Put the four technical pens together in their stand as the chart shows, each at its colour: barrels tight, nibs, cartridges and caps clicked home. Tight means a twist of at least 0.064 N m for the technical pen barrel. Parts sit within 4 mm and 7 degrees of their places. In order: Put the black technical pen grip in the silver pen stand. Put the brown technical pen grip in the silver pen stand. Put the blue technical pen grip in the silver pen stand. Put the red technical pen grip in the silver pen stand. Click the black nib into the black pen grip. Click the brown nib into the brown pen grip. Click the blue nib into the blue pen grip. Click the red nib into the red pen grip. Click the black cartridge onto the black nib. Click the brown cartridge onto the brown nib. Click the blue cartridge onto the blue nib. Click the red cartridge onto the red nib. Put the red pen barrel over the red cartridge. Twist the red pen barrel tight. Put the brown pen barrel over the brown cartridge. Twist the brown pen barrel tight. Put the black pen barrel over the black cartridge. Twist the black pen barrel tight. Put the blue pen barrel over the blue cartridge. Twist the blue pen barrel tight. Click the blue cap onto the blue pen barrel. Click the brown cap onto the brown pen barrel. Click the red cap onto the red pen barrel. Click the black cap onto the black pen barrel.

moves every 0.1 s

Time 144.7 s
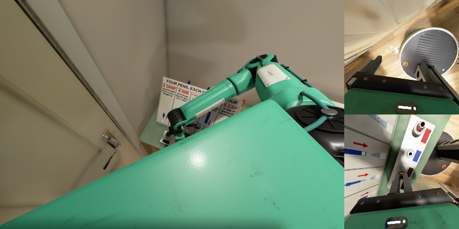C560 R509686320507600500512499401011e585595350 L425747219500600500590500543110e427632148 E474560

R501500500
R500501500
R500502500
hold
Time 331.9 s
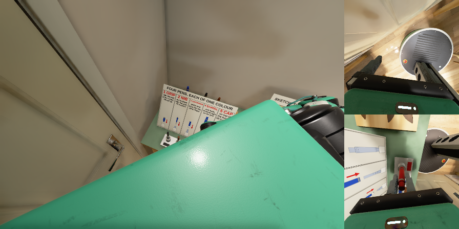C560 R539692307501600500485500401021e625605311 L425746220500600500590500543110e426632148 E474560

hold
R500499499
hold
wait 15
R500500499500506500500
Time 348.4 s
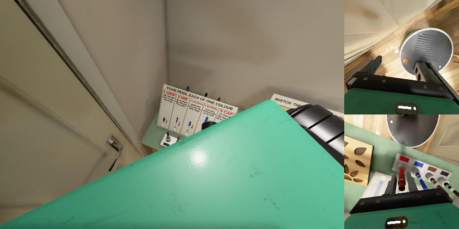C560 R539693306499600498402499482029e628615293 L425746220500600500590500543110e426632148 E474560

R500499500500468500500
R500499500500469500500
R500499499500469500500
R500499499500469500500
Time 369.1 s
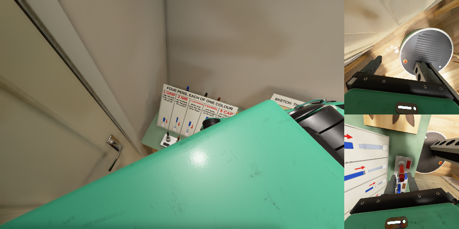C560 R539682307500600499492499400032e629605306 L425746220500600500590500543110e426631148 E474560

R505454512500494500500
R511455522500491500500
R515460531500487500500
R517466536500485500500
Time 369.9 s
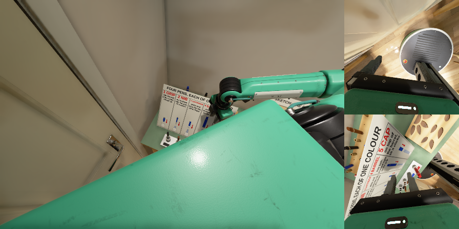C560 R552653333500600499532500405032e638572314 L425746220500600500590500543110e426631148 E474560

R516477534500482500500
R515481533501482500500
R515484531501482499500
R515488531500482499500
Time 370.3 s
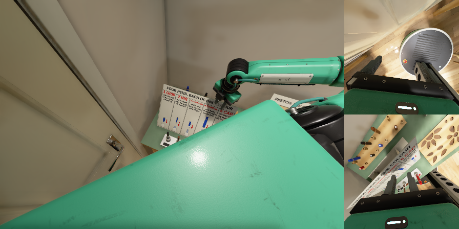C560 R558645347500600500556500417032e640563313 L425746220500600500590500543110e426631148 E474560

R516490533500482500500
R518495536500482500500
R519499538501482500500
R519503539501482500500
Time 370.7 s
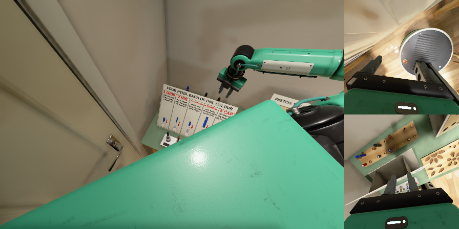C560 R566644363500600500576500435032e640561313 L425746220500600500590500543110e426631148 E474560

R520507540500482500500
R521513542500483500500
R520519541501485500500
R518527538501487499500
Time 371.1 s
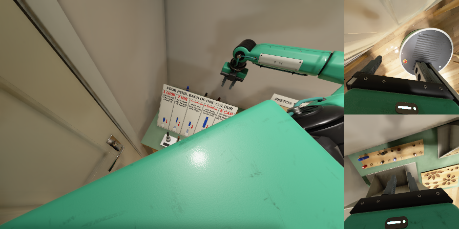C560 R575651380499600499589500454032e638568315 L425746220500600500590500543110e426631148 E474560

R515534533501489499500
R511542525501493500500
R508548517
R504552510
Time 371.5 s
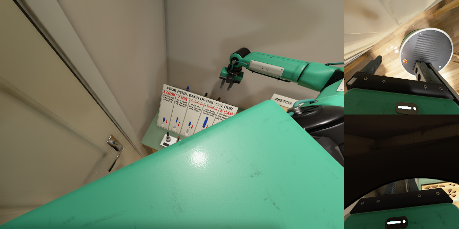C560 R580669390499600499592500462032e632581319 L425746219500600500590500543110e426631148 E474560

R502552507501500499500
R501544503
R500534500
R500523498
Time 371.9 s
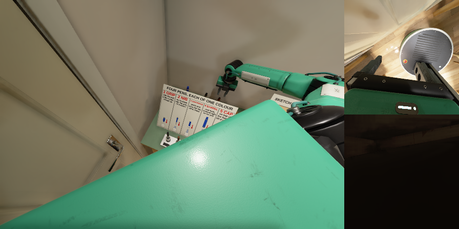C560 R580685392500600499592500462032e626592321 L425746219500600500590500543110e426631148 E474560

R499516497
R500509498
R500505499
hold
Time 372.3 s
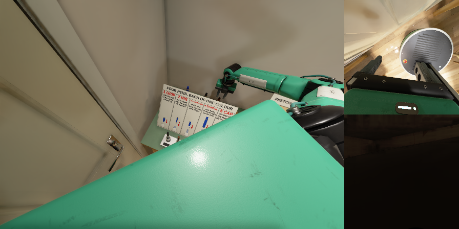C560 R580691392500600500592500462032e624595321 L425746219500600500590500543110e426631148 E474560

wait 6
R499498499
hold
R499498498
hold
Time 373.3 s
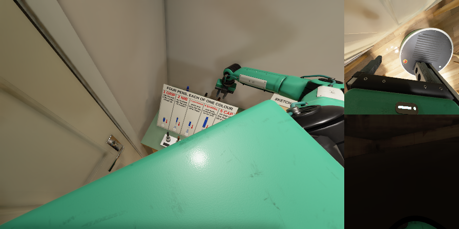C560 R580691392500600500592500462032e624595321 L425746219500600500590500543110e426631148 E474560

hold
R500505499
R501511498
R500517498
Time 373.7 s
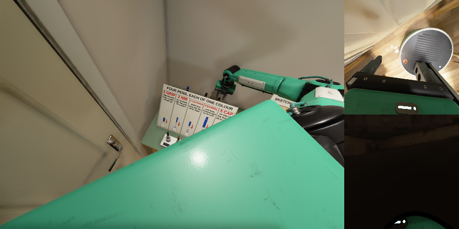C560 R580694392500600500592500462032e624596321 L425746219500600500590500543110e426631148 E474560

R499518499
R498519499
R498519499
R500515499
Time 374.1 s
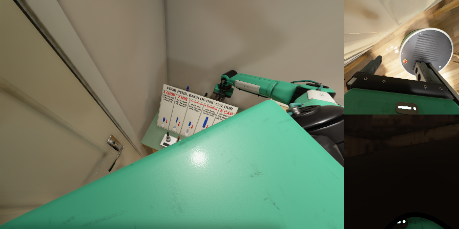C560 R580703392500600500592500462032e620601321 L425746219500600500590500543110e426631148 E474560

R500511499
R501507499
R500504498
hold
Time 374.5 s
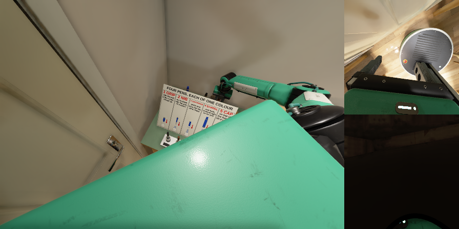C560 R580706392500600500592500462032e618604321 L425746219500600500590500543110e426631148 E474560

hold
R499499499500500500469
hold
hold
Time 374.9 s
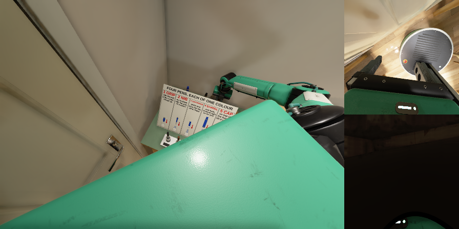C560 R580706392500600500592500462018e618604321 L425746219500600500590500543110e426631148 E474560

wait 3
R500495499
R500490498
R500483498
R500477497
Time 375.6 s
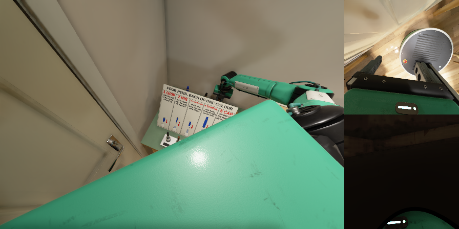C560 R580703391500600500592500462018e620602321 L425746219500600500590500543110e426631148 E474560

R500469499
R499462499500499500500
R497452497500497500500
R495446493500495500500
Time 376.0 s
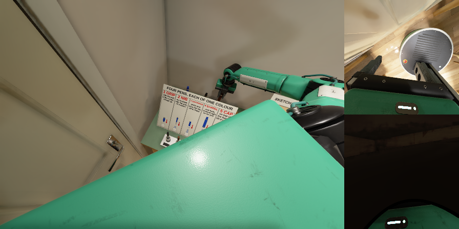C560 R580687391500600500593500464018e626593320 L425746219500600500590500543110e426631148 E474560

R494444492500494500500
R492444492499493500500
R491445492499493500500
R489445491500492500500
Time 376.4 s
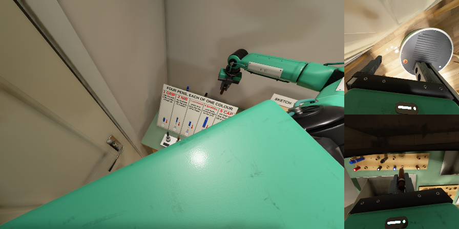C560 R577664388501600500596500473018e632580319 L425746219500600500590500543110e426631148 E474560

R487447487500490500500
R484449483499488500500
R478454478499486500500
R473461474500484500500
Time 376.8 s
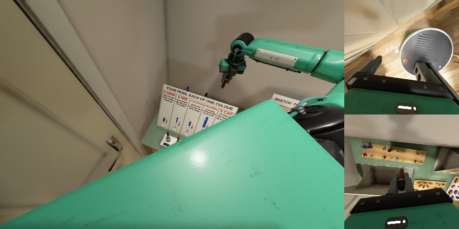C560 R570643382501600500599499489018e635571318 L425746220500600500590500543110e426631148 E474560

R469471471500482500500
R467478470500481500500
R466486469499481500500
R466491469499481500500
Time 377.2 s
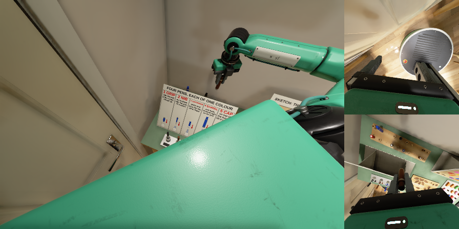C560 R557634370501600501599499516018e634571320 L425746220500600500590500543110e426631148 E474560

R466499469499481500500
R467505469500481501500
R467510469500480501500
R468513470500480500500
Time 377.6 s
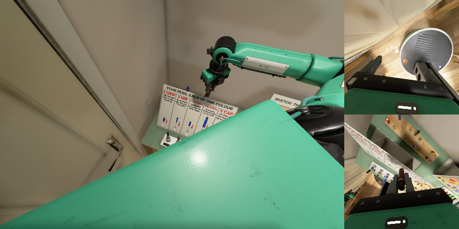C560 R545635359500600500592500540018e629579323 L425746220500600500590500543110e426631148 E474560

R468517471500481500500
R468522470500481500500
R470524470500481500500
R470525470500481500500
